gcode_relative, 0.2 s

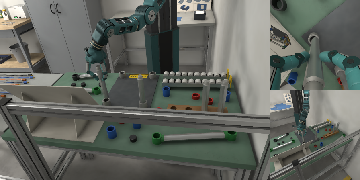R 282 -569 182, 0 2 -100, 25 97 1, 22, tips 0 -20 152, 16 9 152, -17 10 152. Base. Camera 1191 -718 664, -79 28 -54, 39 91 -11

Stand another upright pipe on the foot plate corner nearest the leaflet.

G91 G1 X0.1 Y-1.4 Z-1.7 A0.0 B0.0 C0.4 S7.2
